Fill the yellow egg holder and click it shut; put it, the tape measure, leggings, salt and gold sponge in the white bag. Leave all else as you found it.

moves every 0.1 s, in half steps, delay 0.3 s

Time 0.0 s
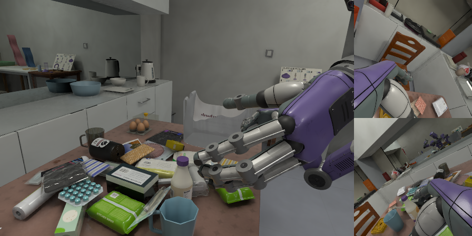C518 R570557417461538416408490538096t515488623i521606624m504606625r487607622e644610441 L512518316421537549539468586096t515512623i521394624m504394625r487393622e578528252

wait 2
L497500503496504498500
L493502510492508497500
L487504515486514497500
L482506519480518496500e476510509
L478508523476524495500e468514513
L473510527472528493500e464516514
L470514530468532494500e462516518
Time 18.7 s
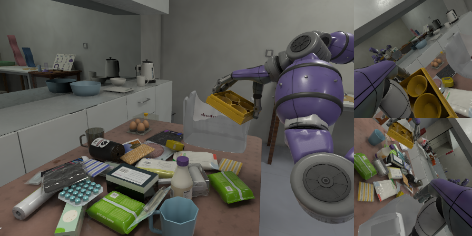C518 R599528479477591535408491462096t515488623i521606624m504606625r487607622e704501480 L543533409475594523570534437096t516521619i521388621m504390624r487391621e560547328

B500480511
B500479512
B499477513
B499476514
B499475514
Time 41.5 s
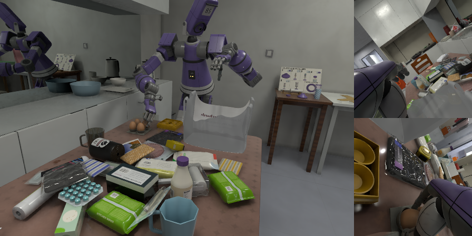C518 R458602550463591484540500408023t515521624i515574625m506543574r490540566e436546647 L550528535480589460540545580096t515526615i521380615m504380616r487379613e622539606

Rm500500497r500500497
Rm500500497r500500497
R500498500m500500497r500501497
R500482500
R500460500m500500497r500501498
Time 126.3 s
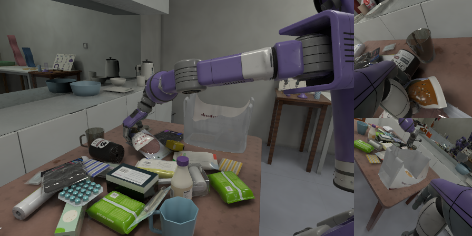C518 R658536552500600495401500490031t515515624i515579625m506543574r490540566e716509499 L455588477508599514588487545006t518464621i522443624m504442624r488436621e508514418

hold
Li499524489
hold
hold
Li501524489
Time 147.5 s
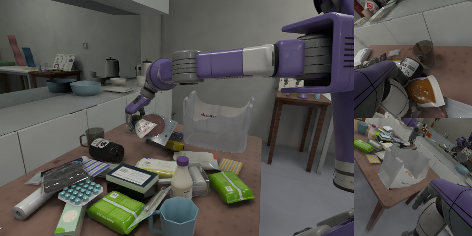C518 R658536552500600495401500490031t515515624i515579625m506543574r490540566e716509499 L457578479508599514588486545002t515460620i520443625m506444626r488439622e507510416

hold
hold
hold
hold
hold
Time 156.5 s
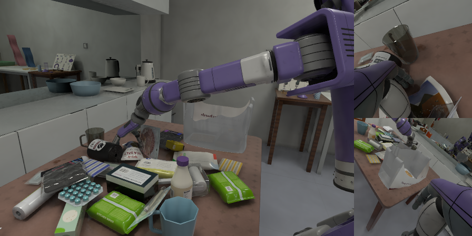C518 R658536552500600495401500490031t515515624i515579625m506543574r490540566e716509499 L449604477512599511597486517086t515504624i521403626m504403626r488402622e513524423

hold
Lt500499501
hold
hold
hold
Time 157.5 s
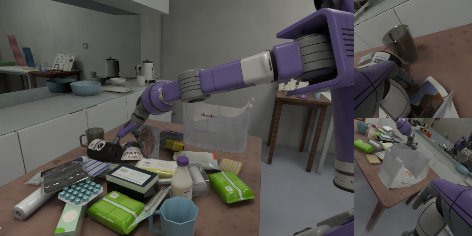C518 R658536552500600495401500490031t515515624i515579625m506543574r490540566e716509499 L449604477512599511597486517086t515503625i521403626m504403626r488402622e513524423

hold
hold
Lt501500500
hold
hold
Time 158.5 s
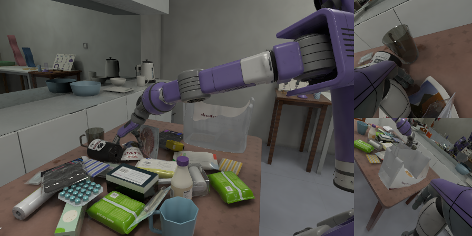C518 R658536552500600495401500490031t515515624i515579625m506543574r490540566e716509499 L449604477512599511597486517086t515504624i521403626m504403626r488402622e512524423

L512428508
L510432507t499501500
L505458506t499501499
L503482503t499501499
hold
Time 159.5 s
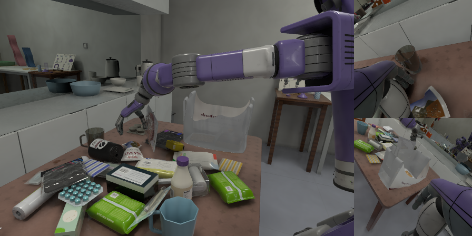C518 R658536552500600495401500490031t515515624i515579625m506543574r490540566e716509499 L452583481512599511597486518086t515504624i521403626m504403626r488402622e507512416

hold
Lt500500501
hold
hold
hold
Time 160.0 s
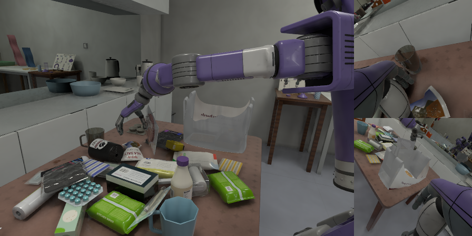C518 R658536552500600495401500490031t515515624i515579625m506543574r490540566e716509499 L452583481512599511598486517086t515504624i521403626m504403626r488402622e507512416

hold
hold
Lt500500499
hold
hold
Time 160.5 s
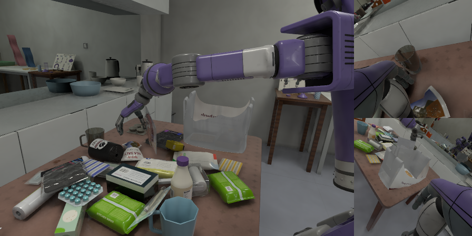C518 R658536552500600495401500490031t515515624i515579625m506543574r490540566e716509499 L452583481512599511598486517086t515504625i521403626m504403626r488402622e507512416

hold
Lt500501500
hold
hold
hold
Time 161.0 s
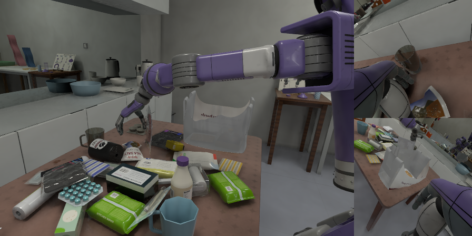C518 R658536552500600495401500490031t515515624i515579625m506543574r490540566e716509499 L452583481512599511598486517086t515503624i521403626m504403626r488402622e507512416

hold
hold
hold
hold
hold
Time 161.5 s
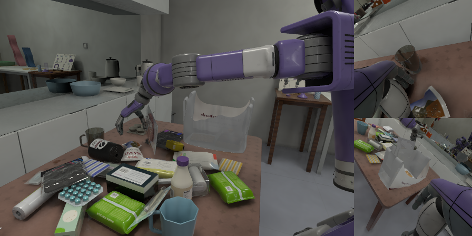C518 R658536552500600495401500490031t515515624i515579625m506543574r490540566e716509499 L452583481512599511598486517086t515504624i521403626m504403626r488402622e507512416

hold
hold
hold
hold
hold
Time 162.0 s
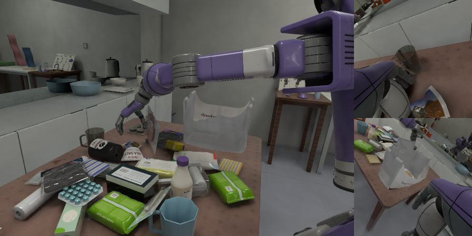C518 R658536552500600495401500490031t515515624i515579625m506543574r490540566e716509499 L452583481512599511598486517086t515504624i521403626m504403626r488402622e507512416

hold
Lt500499501
hold
hold
hold
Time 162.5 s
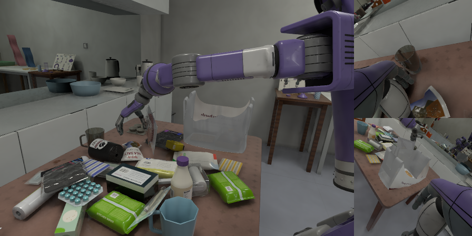C518 R658536552500600495401500490031t515515624i515579625m506543574r490540566e716509499 L452583481512599511598486517086t515504624i521403626m504403626r488402622e507512416

Lt499500499
Lt499501499
hold
hold
hold
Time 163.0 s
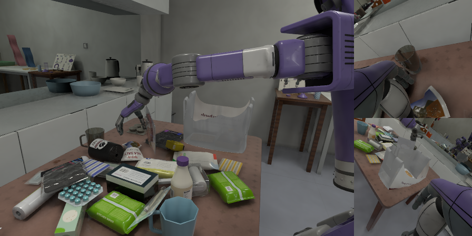C518 R658536552500600495401500490031t515515624i515579625m506543574r490540566e716509499 L452583481512599511598486517085t515503625i521403626m504403626r488402622e507512416

hold
Lt500501500
hold
hold
hold
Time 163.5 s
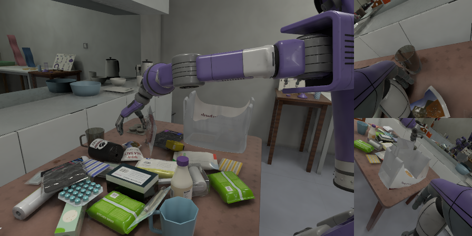C518 R658536552500600495401500490031t515515624i515579625m506543574r490540566e716509499 L452583481512599511598486517086t515504624i521403626m504403626r488402622e507512416

hold
Lt501500500
hold
hold
hold
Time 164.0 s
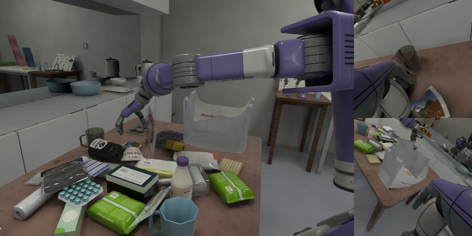C518 R658536552500600495401500490031t515515624i515579625m506543574r490540566e716509499 L452583481512599511598486517087t515504624i521403626m504403626r488402622e507512416

hold
Lt499500500
hold
hold
hold
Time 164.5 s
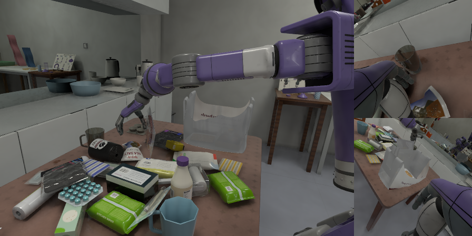C518 R658536552500600495401500490031t515515624i515579625m506543574r490540566e716509499 L452583481512599511598486517086t516504624i521403626m504403626r488402622e507512416

hold
hold
hold
Lt500500499
hold
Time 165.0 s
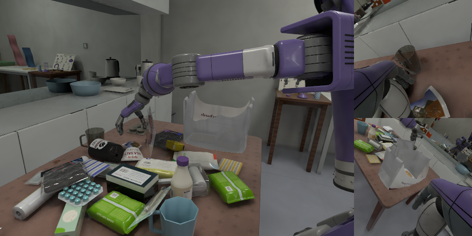C518 R658536552500600495401500490031t515515624i515579625m506543574r490540566e716509499 L452583481512599511598486517086t515504624i521403626m504403626r488402622e507512416

hold
hold
hold
Lt499501501
hold
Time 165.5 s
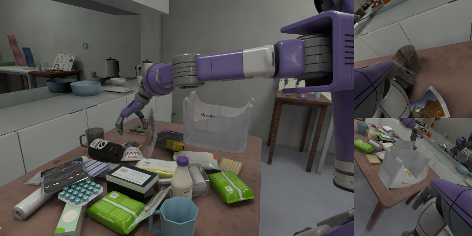C518 R658536552500600495401500490031t515515624i515579625m506543574r490540566e716509499 L452583481512599511598486517086t515503624i521403626m504403626r488402622e507512416

hold
hold
hold
hold
hold
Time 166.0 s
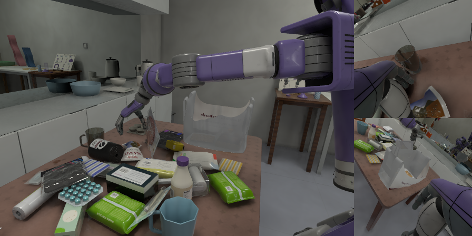C518 R658536552500600495401500490031t515515624i515579625m506543574r490540566e716509499 L452583481512599511598486517086t515504625i521403626m504403626r488402622e507512416

hold
Lt501500500
hold
hold
hold
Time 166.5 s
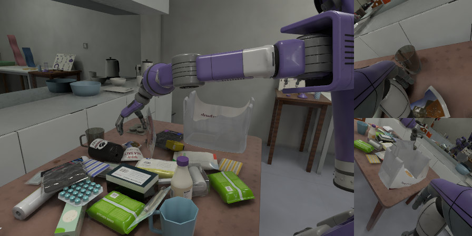C518 R658536552500600495401500490031t515515624i515579625m506543574r490540566e716509499 L452583481512599511598486517086t514504625i521403626m504403626r488402622e507512416

hold
hold
Lt499500499
hold
hold
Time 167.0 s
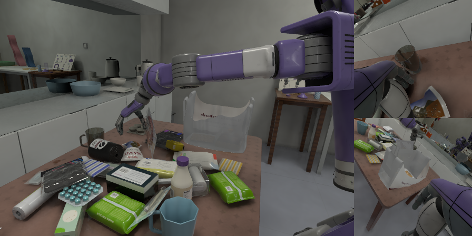C518 R658536552500600495401500490031t515515624i515579625m506543574r490540566e716509499 L452583481512599511598486517086t516504625i521403626m504403626r488402622e507512416

hold
hold
hold
Lt500501501
hold
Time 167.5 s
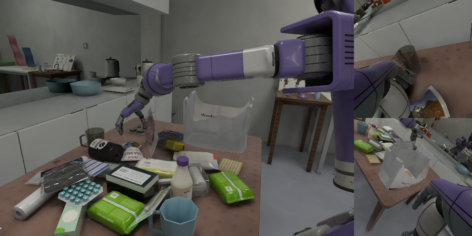C518 R658536552500600495401500490031t515515624i515579625m506543574r490540566e716509499 L452583481512599511598486517086t515503624i521403626m504403626r488402622e507512416

hold
hold
hold
Lt500499500
hold
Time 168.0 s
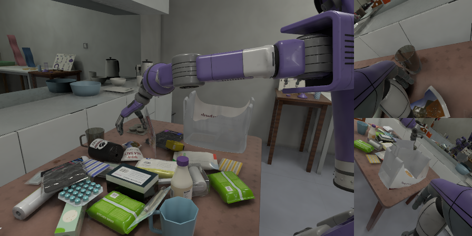C518 R658536552500600495401500490031t515515624i515579625m506543574r490540566e716509499 L453583481512599511598486517087t515504625i521403626m504403626r488402622e507512416

Rt500497501i501504501m499500505r500500501 Lt500500499
Rt500489501i502513501m499503521r500498514
Rt500481500i504518500m498525542r498510540
Rt500478498i505521498m498549542r497547553
Rt500484498m499556526r496564537
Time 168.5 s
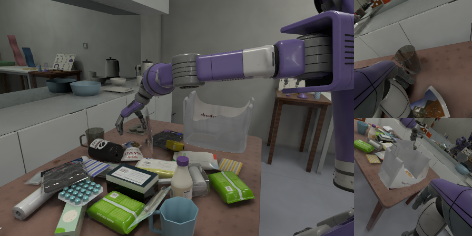C518 R658536552500600495401500490035t515512625i515582626m506543578r490540567e716509499 L452583481512599511598486517085t515503624i521403626m504403626r488402622e507512416

Rm500533507r500546513
Rm500518500r501524499
Rr501510498
hold
Rt500503501i501498501m500499500r500501500 Lt500498501i500499500r500499500
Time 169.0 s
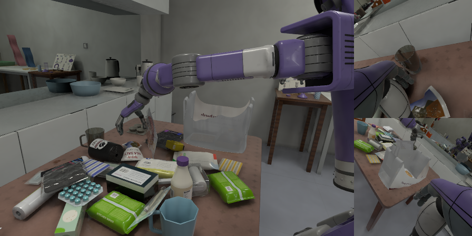C518 R658536552500600495401500490096t515488623i520605624m504599626r487597623e716509499 L452583481512599511598486517086t515504624i521403626m504403626r488402622e507512416

R475494488501500504500t500509501i500491501m500493500r500493500 L500472500t500492501i500505500m500505500r500505500
R435484470504502513500i500487501m500487500r500488500 L500426500t500487500i500510499m500511499r500511500
R408478459503504519500t500506500i500495500m500488500r500489500 L506396497500506500500i500510500m500511500r500511500
R401476455505504520500t500505500i500496500m500495500r500495500 L517392495500514500500t499491500i500510500m500512500r500511500e486450461
R400478453505502520500t500504501i500498500r500497500 L530404494500524500500t499490500i500512500m500512500r500511500
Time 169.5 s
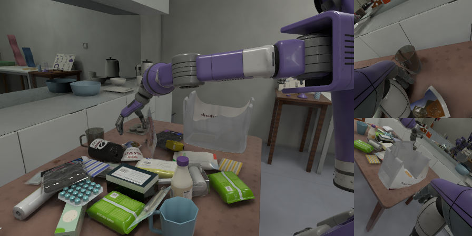C518 R654535550498600495401498490090t515494624i521598626m504601625r488601622e716510499 L453579481512599511598486517077t515498625i521406626m504406626r488405622e506509414

R400476453503502521500t500509501i500494500m500499500r500499500 L540420493499534501500t500490500i500511500m500512500r500512500
R399476455503502521500t500502500i500501500m500499500e483510511 L544438492499538501500t500491500i500511500m500512500r500512500
R400478453505504520500t500506500i500499500m500498500e481508512 L544450492500540500500t500491500i500512500m500512500r500513500
R402478452506504521500t500498499i500501500m500499500e477510513 L546456493500538500500t500490500i500512500m500508500r500511500
R403480451505502523500e471516516 L546458493500538500500t500491500i500506500m500506500r500506499
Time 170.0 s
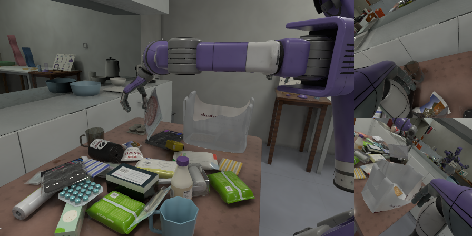C518 R628529538481598499402481492073t515504625i521590626m504593625r488593622e713513501 L459555480512599509599488498041t515481625i521424626m504426626r488425622e503500402

R403480445503502521500 L547454492501540501500t500496500i500504500r500503499
R406482442505504520500 L546458491500538500500t500500499i500502499m500501499r500503500
R408482438506504521500 L544456492500538500500t500493498i500507498m500503499r500507500
R411484435505502520500 L544458492500538500500t499498500i500501500m500501500r499500500
R414484433505502520500 L546456493501540501500r500498500
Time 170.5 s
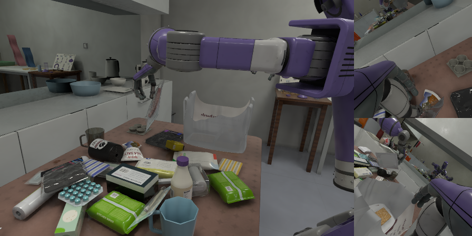C518 R602523525464593504407464494074t515502624i521591626m504592625r488593622e705516505 L471543477513599505593490463018t516470625i521437626m504437626r488437621e503497391

R417486430505502520500 L546458493501538501500
R418488426505502520500 L533468494500528500500i500499500
R418490420505502520500 L517484498
R420490419505504520500
R423492419505504520500
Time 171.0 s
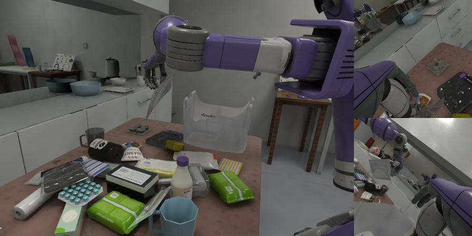C518 R578519507448585509415448494074t515502624i521592626m504592625r488593622e689523510 L483531475512599501575492434014t515468624i521439625m504439625r488438622e504496384

R426492416505502520500 L500500500500500500500
R429492414505502520500e398548477 Lt500501500
R430492412505504520500
R429492411505504520500
R430492412505504517500
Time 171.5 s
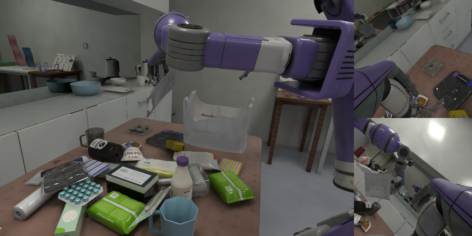C518 R557516485434574513425434494074t515502624i521592626m504592625r488593622e663535508 L484530475512599500573491432015t515468624i521438625m504439625r488438622e504495384

R429494411505502517500
R430494412506502519500
R430494412505504520500e418516440
R446494433504502516500e441496465 Lt500499500
R476498471e476492489
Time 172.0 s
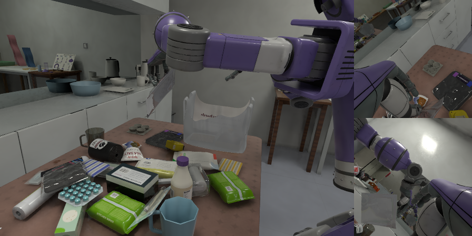C518 R538514462423562518436423493074t515502624i521592626m504592625r488593622e636547492 L484530475512599501573491432015t515469624i521438625m504439625r488438622e504496384

Re496496498
hold
R501500501
hold
hold
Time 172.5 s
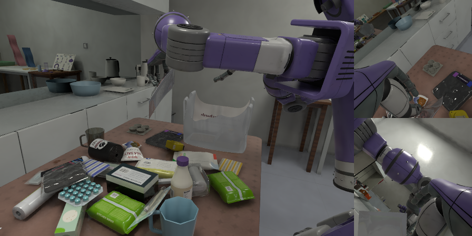C518 R529512451419555520443418492074t515502624i521592626m504592625r488593622e629546488 L484530475512599501573491432014t515468624i521438625m504439625r488438622e504496384

Lt500501500
R500500500
hold
hold
hold
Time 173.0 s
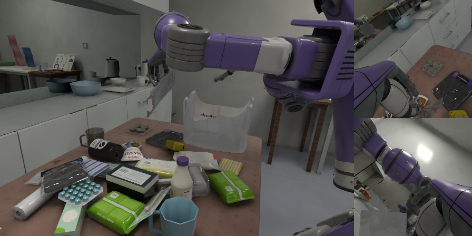C518 R530512451419555520443418492074t515502624i521592626m504592625r488593622e629546488 L484530475512599501573491432015t515468624i521438625m504439625r488438622e504496384

hold
hold
hold
R500496508503500500500e502484514 L509492510500488500500
R498490515507498499500e506470530 L520482522500476500500t500500501
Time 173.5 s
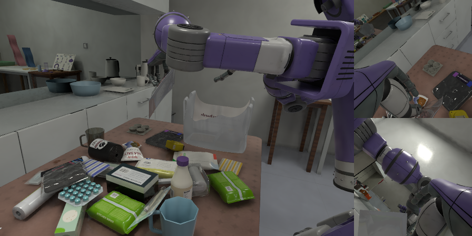C518 R529512451419555520443418492074t515502624i521592626m504592625r488593622e629546488 L484530475512599501573491432015t515468624i521438625m504439625r488438622e504496384

R498488521509496498500e507462537 L528478531501470501500
R499488523509496498500e508462536 L528480531501468501500
R499488520507498499500e509468530 L526478528500468500500
R498488518507498499500e508472523 L526478528499468501500
R498488518509496498500e508476520 L527480529500468503500t500500499
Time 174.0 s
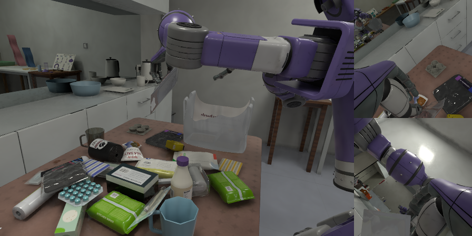C518 R529511454419555521442419487074t515502624i521592626m504592625r488593622e630539495 L489527480512599503583492445015t515468625i521438625m504439625r488438622e503494392

R499488520510496499500e509476519 L526480528500472503500e506478548
R499490520510496499500 L516488518500482500500
R496490517507496499500
R497492511504498499500
hold
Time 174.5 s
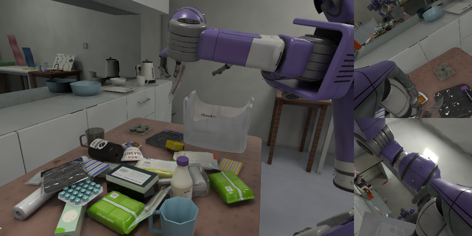C518 R529507460419554523442421479074t515502624i521592626m504592625r488593622e632533500 L495522487509599506595493469015t515468624i521438625m504439625r488438622e504489404

Lt499500500
hold
hold
hold
hold
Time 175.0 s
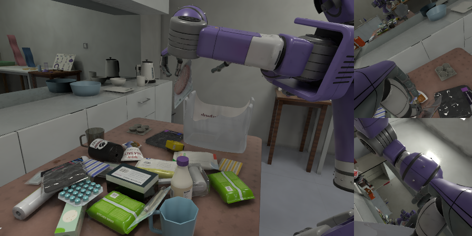C518 R528506462419554524442422477074t515502624i521592626m504592625r488593622e633531501 L495522487509599506595493471015t515468624i521438625m504439625r488438622e504489404

hold
hold
hold
hold
Lt500501500
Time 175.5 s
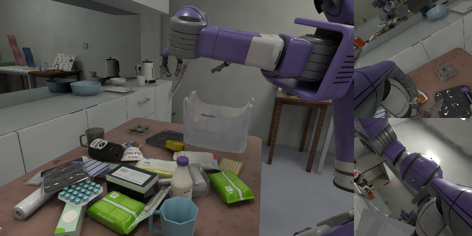C518 R528506461419554524442422477074t515502624i521592626m504592625r488593622e633531501 L495522487509599506595493471015t515468624i521438625m504439625r488438622e504489404

hold
Rt500502500m500498500r500498500
R484508504496500501500t500505501m500499500r500497500 Lt501500500
R464520511490502504500t501510501i500496500m500498500
R454526515489502502500t501500500i500498500
